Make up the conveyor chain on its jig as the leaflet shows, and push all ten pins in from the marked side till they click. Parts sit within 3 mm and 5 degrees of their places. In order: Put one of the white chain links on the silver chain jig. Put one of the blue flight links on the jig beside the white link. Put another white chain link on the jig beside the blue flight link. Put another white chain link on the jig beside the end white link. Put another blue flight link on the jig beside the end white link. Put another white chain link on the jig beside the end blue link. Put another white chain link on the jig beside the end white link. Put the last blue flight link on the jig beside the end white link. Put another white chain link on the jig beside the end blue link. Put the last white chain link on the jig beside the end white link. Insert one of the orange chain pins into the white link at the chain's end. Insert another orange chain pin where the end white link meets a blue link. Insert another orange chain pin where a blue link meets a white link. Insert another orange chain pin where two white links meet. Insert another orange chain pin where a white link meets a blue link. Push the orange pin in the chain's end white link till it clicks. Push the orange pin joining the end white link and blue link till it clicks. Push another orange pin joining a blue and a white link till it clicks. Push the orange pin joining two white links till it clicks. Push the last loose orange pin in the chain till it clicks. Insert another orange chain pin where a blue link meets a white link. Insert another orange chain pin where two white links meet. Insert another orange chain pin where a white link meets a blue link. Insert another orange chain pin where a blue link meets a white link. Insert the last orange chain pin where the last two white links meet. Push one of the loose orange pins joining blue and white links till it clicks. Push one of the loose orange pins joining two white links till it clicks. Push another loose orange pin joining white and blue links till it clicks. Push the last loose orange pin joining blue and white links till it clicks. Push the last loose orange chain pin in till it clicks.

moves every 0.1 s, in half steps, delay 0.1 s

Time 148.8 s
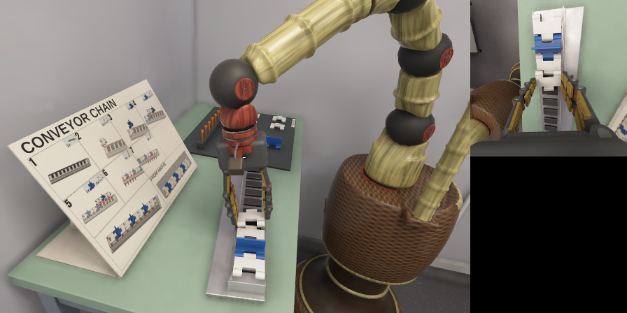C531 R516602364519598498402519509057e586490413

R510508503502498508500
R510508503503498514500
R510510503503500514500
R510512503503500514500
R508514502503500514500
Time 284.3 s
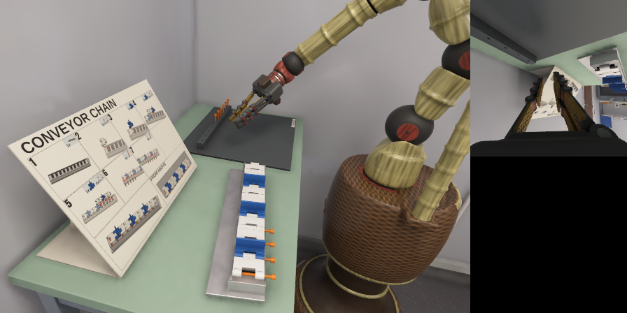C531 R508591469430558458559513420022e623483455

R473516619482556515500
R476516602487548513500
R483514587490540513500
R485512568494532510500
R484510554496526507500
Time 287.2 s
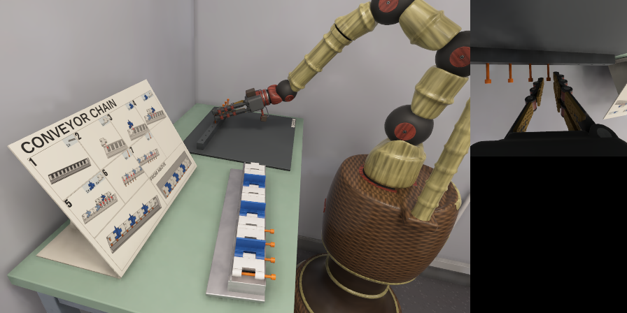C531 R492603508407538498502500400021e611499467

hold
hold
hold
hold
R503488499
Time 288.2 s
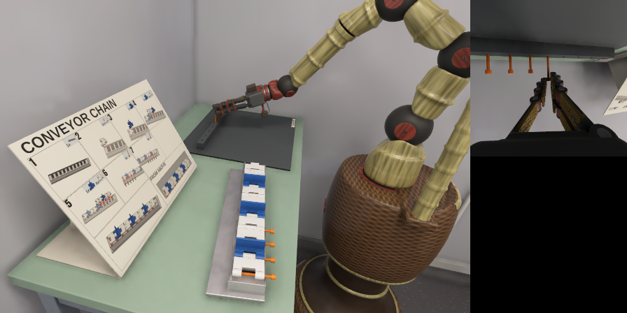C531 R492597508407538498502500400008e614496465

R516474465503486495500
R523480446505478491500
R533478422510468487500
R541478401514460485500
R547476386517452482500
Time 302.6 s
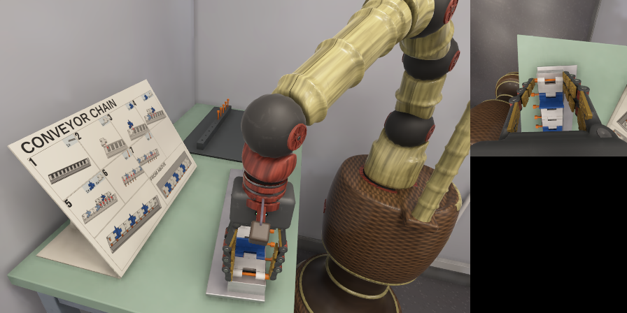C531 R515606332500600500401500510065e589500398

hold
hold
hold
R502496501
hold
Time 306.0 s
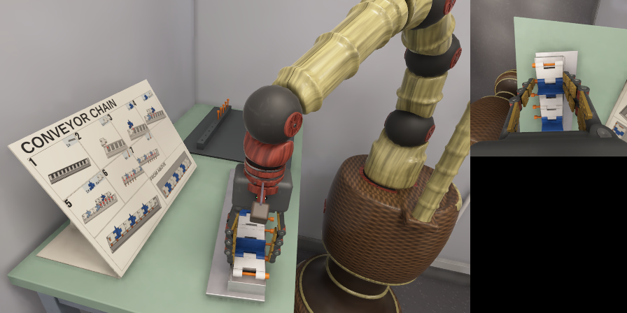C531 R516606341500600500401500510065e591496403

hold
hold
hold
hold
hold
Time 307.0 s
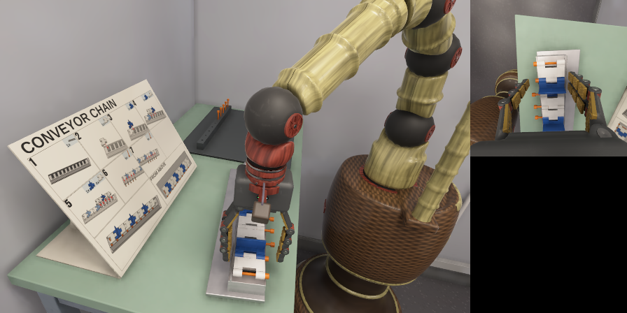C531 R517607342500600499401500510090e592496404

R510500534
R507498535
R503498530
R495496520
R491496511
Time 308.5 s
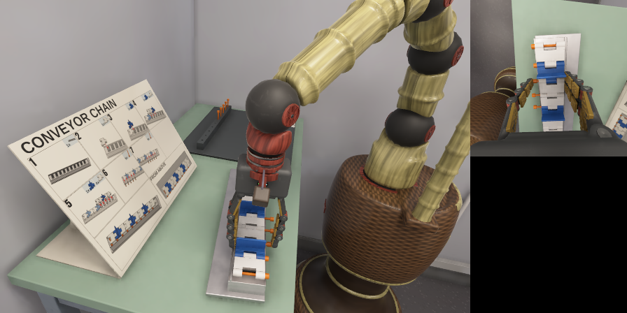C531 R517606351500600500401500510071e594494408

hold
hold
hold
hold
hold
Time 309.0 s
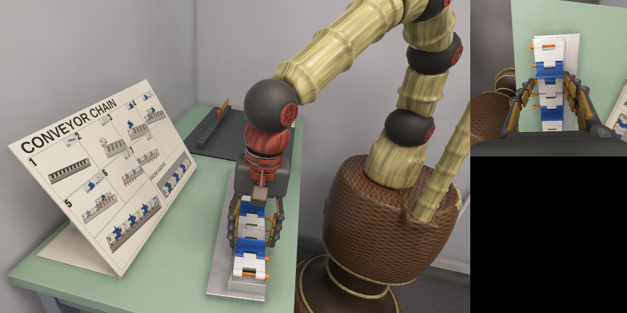C531 R517606351500600500401500510065e593494408

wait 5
R504500500499500502526
hold
hold
hold
hold
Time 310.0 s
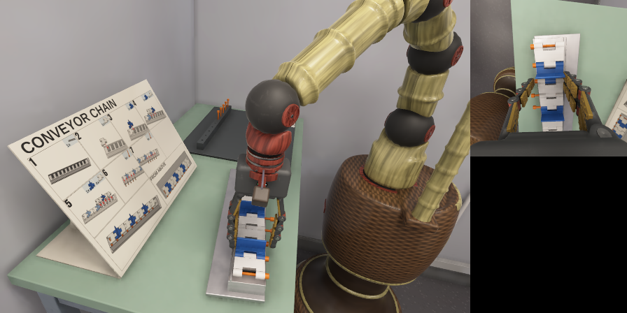C531 R517607351500600499401500510074e594494408

hold
R502494504
hold
R505496503
R511498509
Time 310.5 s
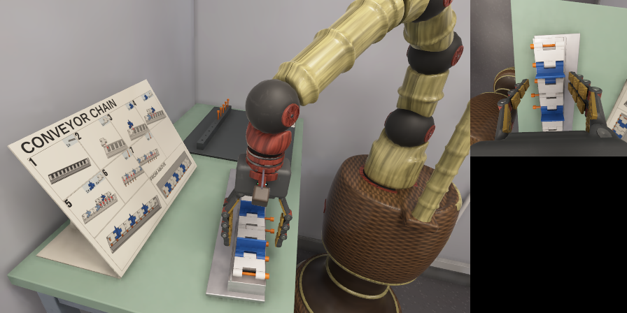C531 R517606351500600499401500510091e594493409

R513500517
R511500528
R508500533
R506500536
R502498532
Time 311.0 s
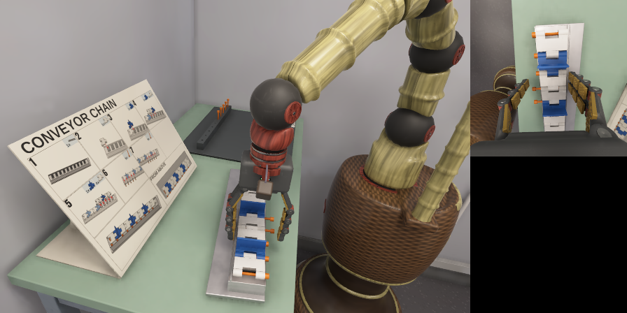C531 R519607357499600499401500510091e596492412

R497496521
R494496510
R490496505
R489498503
R492496502
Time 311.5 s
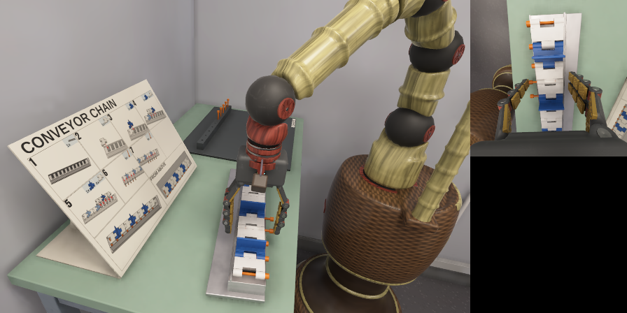C531 R517607360500600499401500510091e595491413

R496494502500500500464
R506490501
R513490501
hold
R507496500
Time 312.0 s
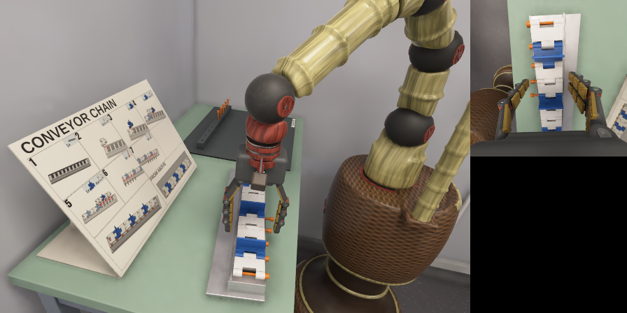C531 R518606360500600499401500510090e596491414

hold
hold
hold
hold
hold
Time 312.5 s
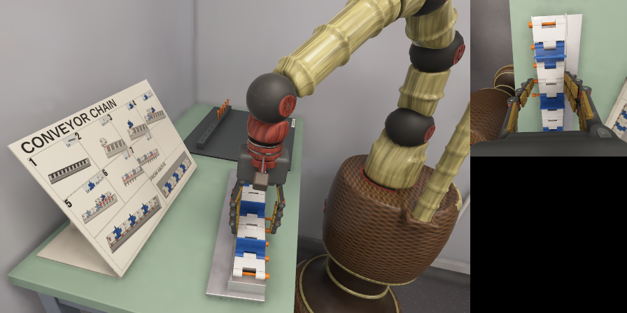C531 R518606360500600499401500510069e596491414

hold
hold
hold
hold
hold
hold
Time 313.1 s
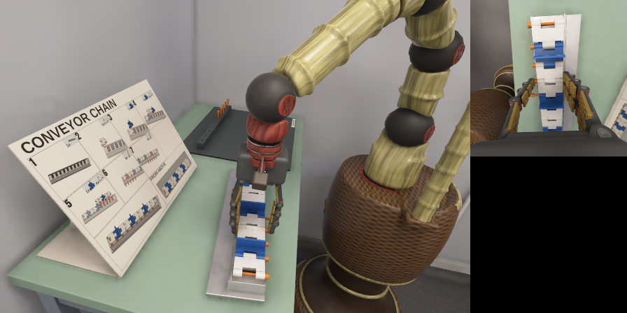C531 R518606360500600499401500510065e596491414

R503500502500500500525
hold
hold
hold
hold
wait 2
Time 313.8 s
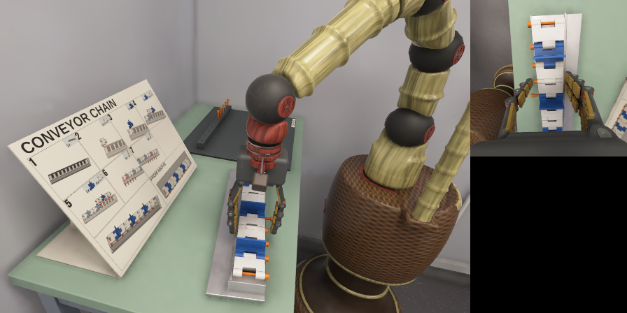C531 R518607360500600499401500510079e596491414

hold
R505496503
R509498508
R514500515
R512500526
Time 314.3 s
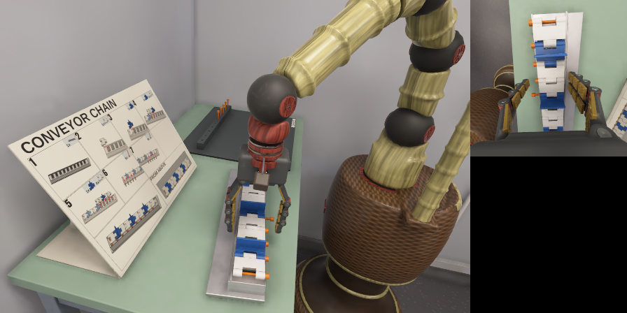C531 R519607361500600499401500510090e596491414

R508498533
R506498536
R504496533
R498496522
R493496512
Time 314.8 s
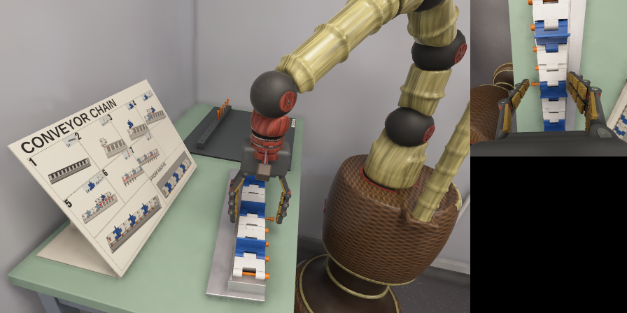C531 R520607369500600499401500510090e599489418

R490498505
R489498503
R492498502
R495496501499500502465
R503492502
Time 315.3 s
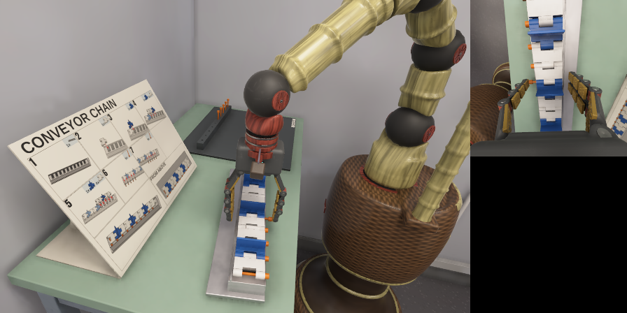C531 R518607370501600499401501510091e597489418

R511490502
R512490500
hold
hold
hold
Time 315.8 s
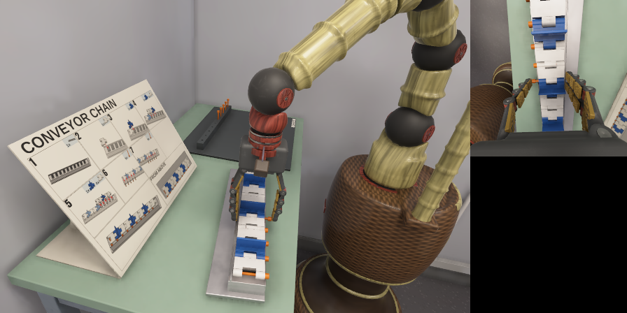C531 R519606370500600499401500510075e599489419

hold
hold
hold
hold
hold
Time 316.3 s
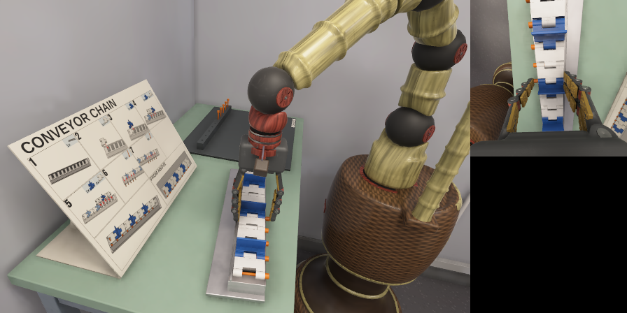C531 R519606370500600499401500510068e599489419

hold
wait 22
R503500502500500500515
hold
hold
hold
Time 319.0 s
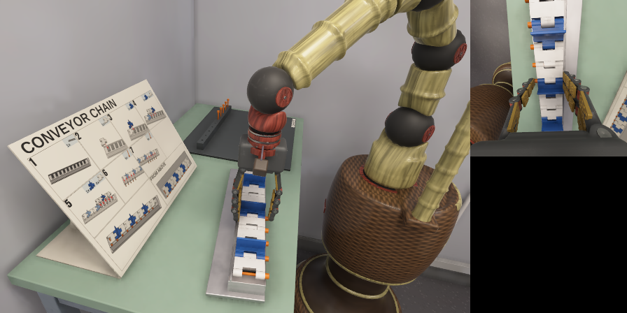C531 R519606370500600499401500510065e599489419

hold
hold
hold
hold
hold
hold
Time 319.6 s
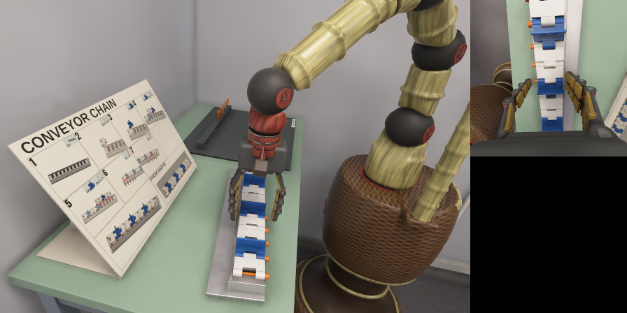C531 R519606370500600499401500510080e599489419

R502488501
R502478501
R502462501
R503452502500498500500
R503448507498496499500
R502452515497494498460
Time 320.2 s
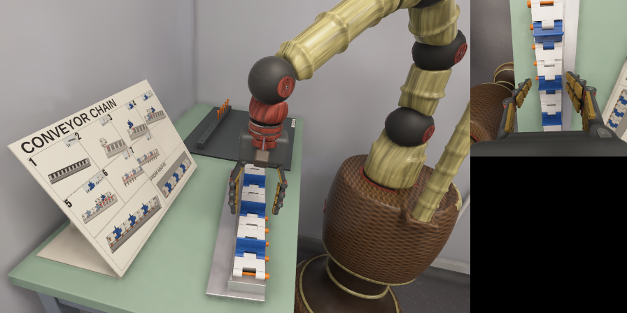C531 R519600370500600499400500510080e601487420

R499466529490490497460
R498480546485484493460
R497490563476476493500
R494492576471472494460
R494492587467470501460
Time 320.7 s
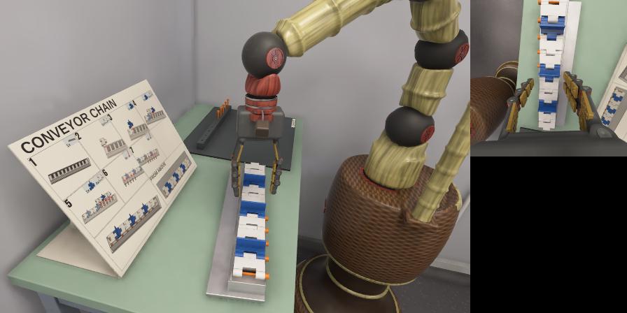C531 R518593379505599488400504497065e603484427

R494492592464470506465
R495492595463472515500
R492492595464474521500
R491492597467476527500
R489492596469480533500
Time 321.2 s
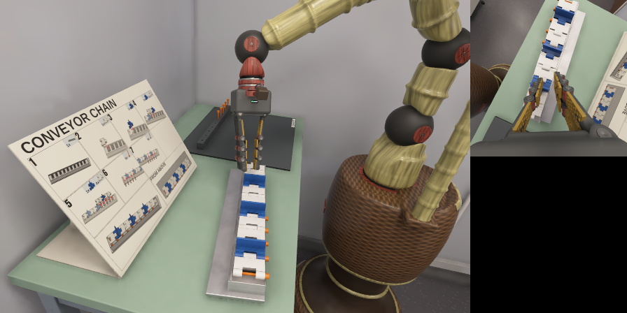C531 R516592402504591458404491472022e607483440

R491496597475484538500
R490496599479486543500
R489496596485488549500
R487496595490492552500
R489498596498494555500
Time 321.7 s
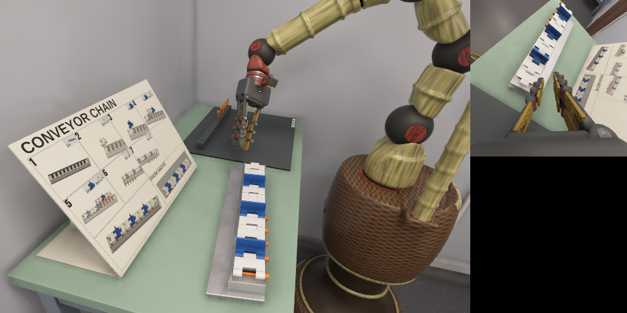C531 R512591427481576438419452465022e613484450

R490500599504496556500
R490500599511498556500
R490502599517500557500
R488502598525502555500
R488504598531502553500
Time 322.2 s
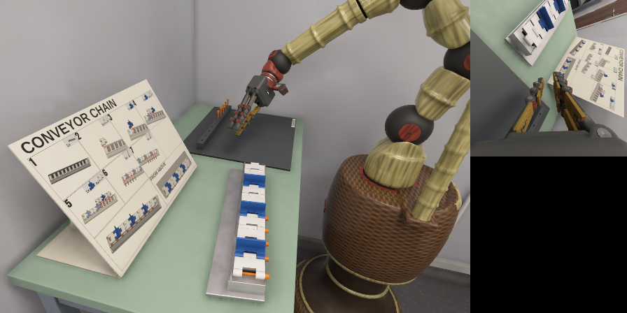C531 R509592452449561439453421460022e620489455

R488502598537504550500
R490504599544504547500
R490504599549506543500
R490508599553506541500
R490508599557506537500
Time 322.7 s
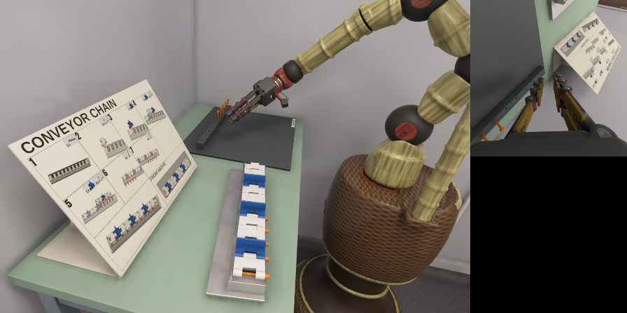C531 R506593478423550459487425435022e625496456

R490506599560506532500
R490504594562506525500
R490506587560506520500e501526503
R491504576555506514500e493514508
R494504564548506510500e489506510
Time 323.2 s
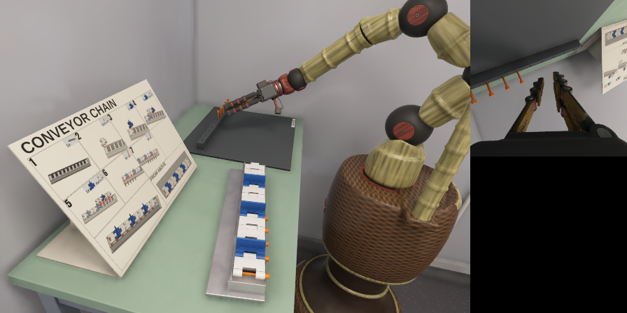C531 R503596503410542486499466406022e627505456

R495502551539506505500e490504508
R492504540531504502500e487504511
R488508528522502502500e483508513
R485514517515502502500e482512515
R487514506e484510511
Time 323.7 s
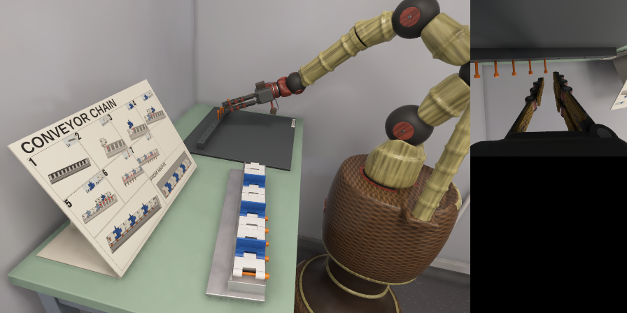C531 R501598516408539502497497400022e624506459

R491508499e485506510
R497502498e490502505
Re493502503
hold
hold
hold
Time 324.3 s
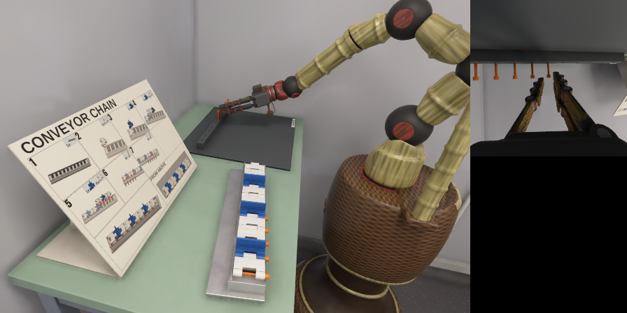C531 R499601517408538504496500400022e622507461

hold
R501496498
hold
hold
R503496499
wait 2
R497498501
R493500500
R486506501
R483508501502500501478
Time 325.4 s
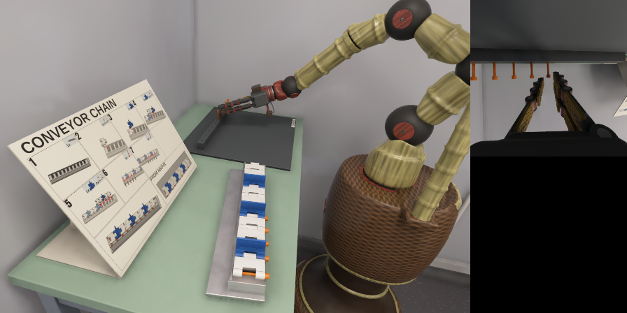C531 R497601517408538504496500400022e621508461

R485506502
R490502501
hold
hold
hold
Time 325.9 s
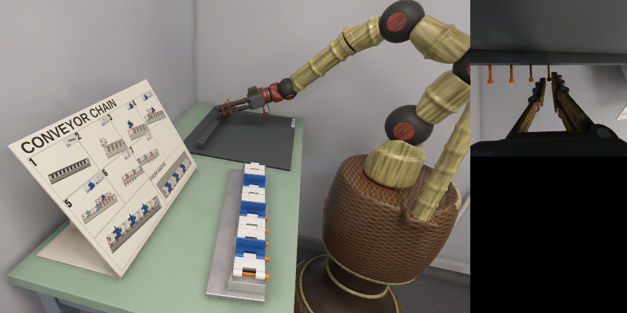C531 R494603518408538504496501400010e619509463

hold
hold
hold
hold
R501488498
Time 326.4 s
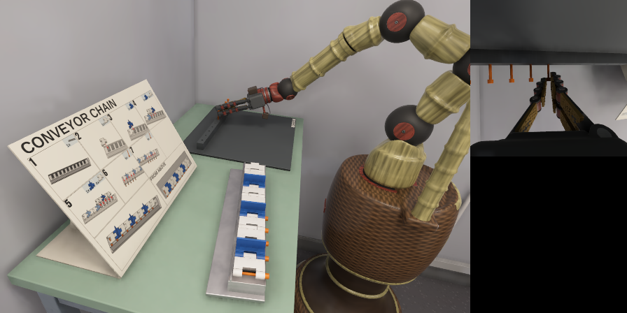C531 R494603518408538504496501400008e619510463

R501478498
R501462498
R504452498
R504452493501498498500
R509462485502494497500
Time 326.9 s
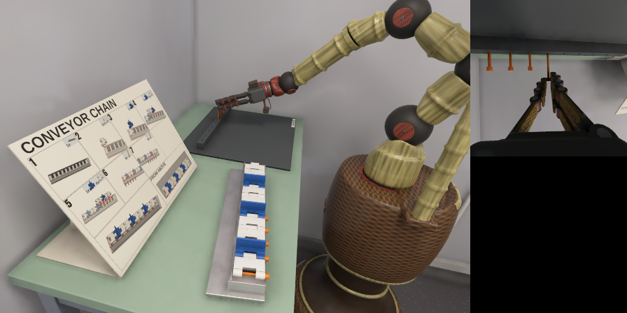C531 R494595517408538504496501400008e621507461

R513472466503486495500
R522478448505478491500
R529478424510468487500
R537476403515460483500
R545476387519452481500
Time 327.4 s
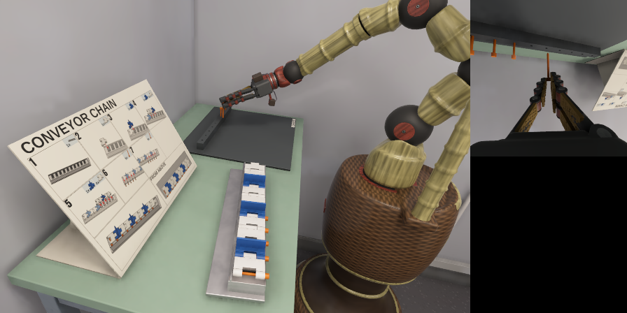C531 R499589504411545490514506401008e626500457

R550474378522446478500
R552478375525442478500
R553480376528440477500
R554486374531436479500
R553490376535434481500
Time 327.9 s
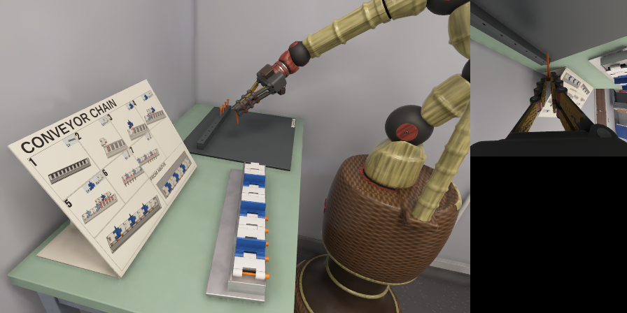C531 R511584473432565466559521422008e635490448

R552496375538432483500
R553500376540430484500
R553504376544426489500
R555506377545424492500
R555510377547422496500
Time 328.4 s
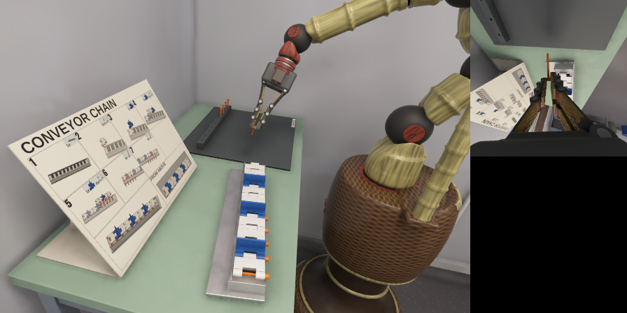C531 R526585438468588465595530487008e643485443

R552516378548420498500
R551522379547418503500
R549524380545418506500
R549524383544416512500
R548524384542418516500
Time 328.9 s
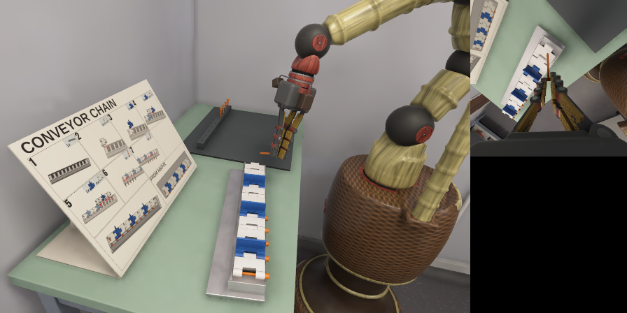C531 R537590410481597487579523557008e643484444

R547526391536424517500
R542526399532432517500
R534524416525442517500
R526524429519452516500
R518526446513462513500
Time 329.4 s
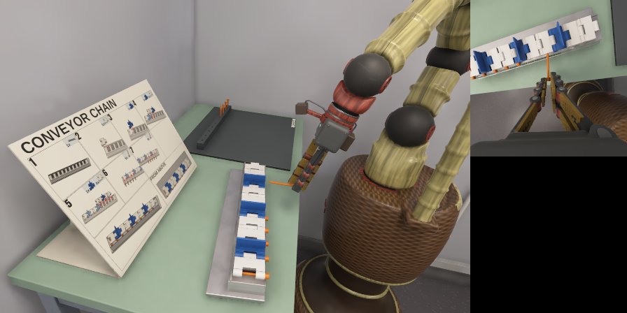C531 R547598382467594504525505597008e639485442

R510532460511472509500
R500536477506482506500
R493536489502490504500
R492526498
R495514501
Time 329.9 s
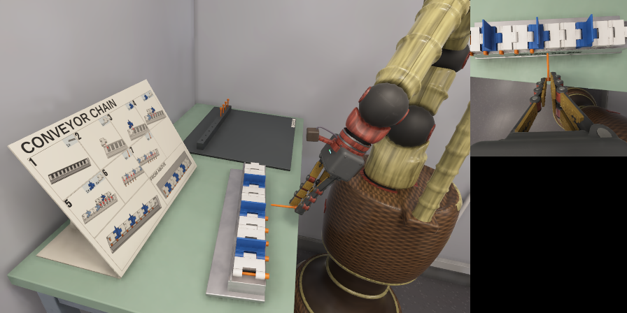C531 R546607376462592504509499600008e634487437

R498502503
hold
hold
hold
R499498502
R495498501498498499500
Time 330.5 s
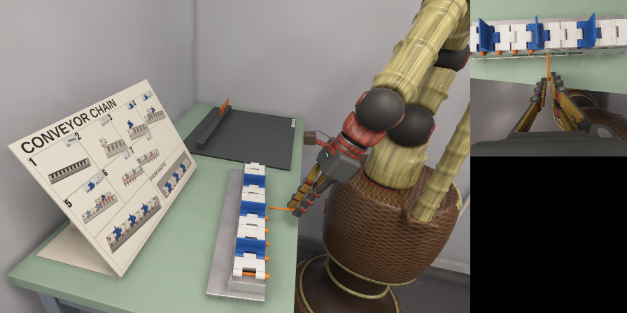C531 R546608376462592504510500600008e634487437

R495496501
R497496501500500500500
hold
hold
hold
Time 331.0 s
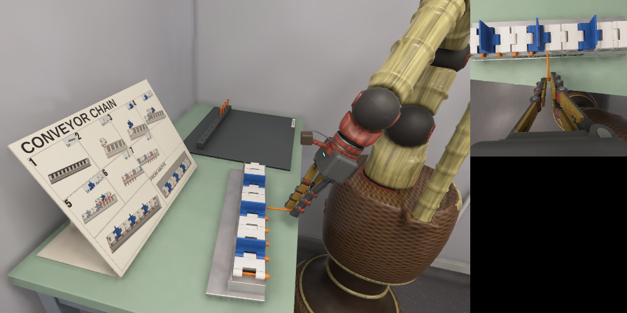C531 R545608376462593504509500600008e633487436

hold
hold
R502496504
hold
R502496504
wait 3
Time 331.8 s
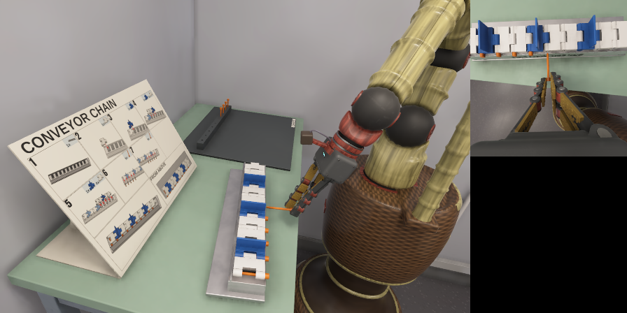C531 R545608377462593504509500600008e633487436

R500498500
R497498501
R495498501
R492496502
R492496502
R492498502
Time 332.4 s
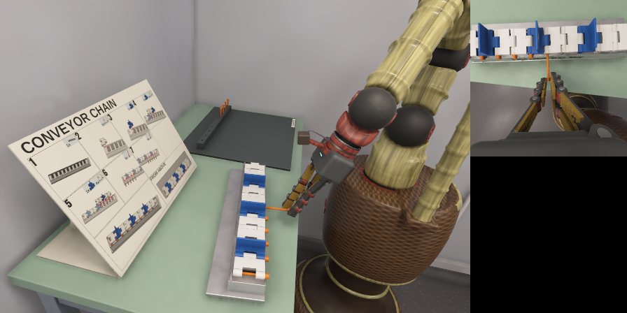C531 R543608377463593504509500600008e632487436

R492498502
R491496504
R489496503
R489496503
R492498502
